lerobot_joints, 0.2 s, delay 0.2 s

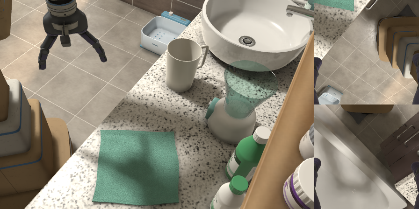R joints 117 -12 -98 79 -81 28 91, 347 5 1050, 0 0 -100, 0 100 0, 126, tips 0 -74 146, 0 74 147. L joints -10 133 20 136 -60 31 -114, 262 378 1068, 0 0 -100, 0 -100 0, 126, tips 0 75 146, 0 -74 147. Torso joints 527. Camera 827 410 1583, -59 21 -78, 25 97 7
{"right_j1.pos": 117.4, "right_j2.pos": -11.5, "right_j3.pos": -98.3, "right_j4.pos": 79.3, "right_j5.pos": -81.4, "right_j6.pos": 28.1, "right_j7.pos": 91.1, "right_grip.pos": 100, "right_thumb_x.pos": 0.0, "right_thumb_y.pos": -74.4, "right_thumb_z.pos": 146.1, "right_index_x.pos": 0.0, "right_index_y.pos": 73.6, "right_index_z.pos": 146.7, "left_j1.pos": -9.7, "left_j2.pos": 132.9, "left_j3.pos": 19.6, "left_j4.pos": 135.9, "left_j5.pos": -59.7, "left_j6.pos": 30.9, "left_j7.pos": -113.9, "left_grip.pos": 100, "left_thumb_x.pos": 0.0, "left_thumb_y.pos": 74.6, "left_thumb_z.pos": 146.0, "left_index_x.pos": 0.0, "left_index_y.pos": -74.1, "left_index_z.pos": 146.5, "t1.pos": 527.1}

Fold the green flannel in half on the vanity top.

{"right_j1.pos": 117.3, "right_j2.pos": -11.5, "right_j3.pos": -96.0, "right_j4.pos": 78.8, "right_j5.pos": -83.9, "right_j6.pos": 27.0, "right_j7.pos": 90.4, "right_grip.pos": 100, "right_thumb_x.pos": 0.0, "right_thumb_y.pos": -74.4, "right_thumb_z.pos": 146.1, "right_index_x.pos": 0.0, "right_index_y.pos": 73.6, "right_index_z.pos": 146.8, "left_j1.pos": -7.5, "left_j2.pos": 133.5, "left_j3.pos": 18.5, "left_j4.pos": 136.2, "left_j5.pos": -59.2, "left_j6.pos": 31.8, "left_j7.pos": -113.9, "left_grip.pos": 100, "left_thumb_x.pos": 0.0, "left_thumb_y.pos": 74.6, "left_thumb_z.pos": 146.0, "left_index_x.pos": 0.0, "left_index_y.pos": -74.1, "left_index_z.pos": 146.5, "t1.pos": 487.7}
